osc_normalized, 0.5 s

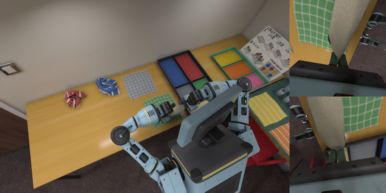R 421 -118 915, 10 0 -99, 99 0 10, 5. L 422 100 917, 10 0 -99, -99 0 -10, 5. Base. Camera 147 389 1943, 41 -22 -89, -41 -91 4

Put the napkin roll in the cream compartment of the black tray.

[0.000, 0.000, 0.000, 0.000, 0.000, 0.000, 0.91, 0.000, 0.000, 0.000, 0.000, 0.000, 0.000, 0.91, -0.005, -0.062, 0.000]
